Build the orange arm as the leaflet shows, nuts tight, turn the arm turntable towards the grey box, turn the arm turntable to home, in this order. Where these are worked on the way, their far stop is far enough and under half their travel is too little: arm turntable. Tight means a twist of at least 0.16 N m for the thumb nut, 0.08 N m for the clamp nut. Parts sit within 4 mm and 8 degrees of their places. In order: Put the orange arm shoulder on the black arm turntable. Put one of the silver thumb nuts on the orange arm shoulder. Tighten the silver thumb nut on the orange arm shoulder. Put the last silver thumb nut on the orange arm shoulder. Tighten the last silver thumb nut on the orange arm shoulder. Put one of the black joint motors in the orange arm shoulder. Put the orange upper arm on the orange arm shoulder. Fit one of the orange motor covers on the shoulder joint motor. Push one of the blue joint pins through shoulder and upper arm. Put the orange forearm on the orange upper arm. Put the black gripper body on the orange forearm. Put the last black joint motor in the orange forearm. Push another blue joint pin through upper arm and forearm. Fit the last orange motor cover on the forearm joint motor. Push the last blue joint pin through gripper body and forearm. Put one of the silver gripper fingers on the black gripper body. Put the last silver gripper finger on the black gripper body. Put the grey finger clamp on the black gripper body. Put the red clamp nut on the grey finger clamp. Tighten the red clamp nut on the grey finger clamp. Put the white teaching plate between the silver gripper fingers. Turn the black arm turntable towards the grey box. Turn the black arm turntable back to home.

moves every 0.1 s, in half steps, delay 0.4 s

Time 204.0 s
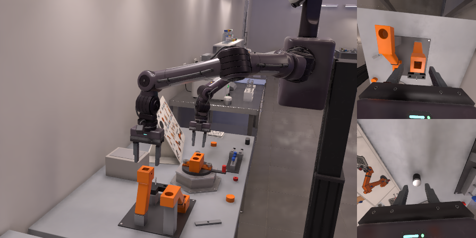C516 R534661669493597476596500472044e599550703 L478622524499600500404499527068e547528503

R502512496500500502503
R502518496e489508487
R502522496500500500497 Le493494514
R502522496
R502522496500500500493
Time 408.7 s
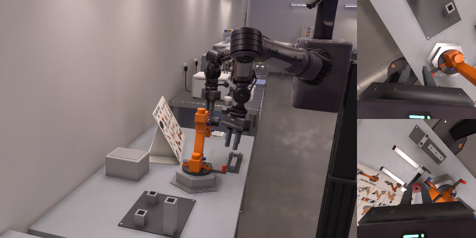C516 R545614663499600496545497411022e610526699 L559621564486598488437500577032e556514510

R502498500500516498500
R502498500500548498500
R504500500500568498500
R504500502498574498500
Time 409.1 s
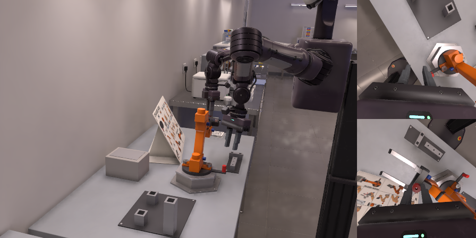C516 R545614663499600496536497407022e610527699 L559621564486598488436500577032e556514510

R504500502498576498500
R502500502500576496500
R502498502500556498500
R502500502500526500500
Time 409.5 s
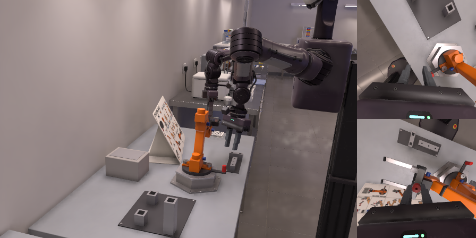C516 R545614663499600496505496400022e610529699 L559621564486598488437500577032e556514510

R504500500
hold
hold
R502498500500500500515
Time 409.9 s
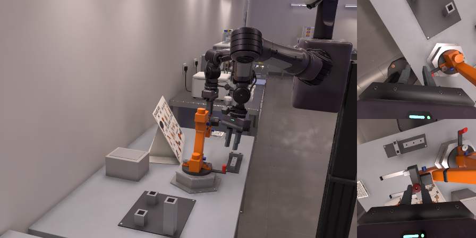C516 R545614664499600496454496411022e610532700 L559621564486598488436500577032e556514510

R502498500500500500513
hold
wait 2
R504500500
hold
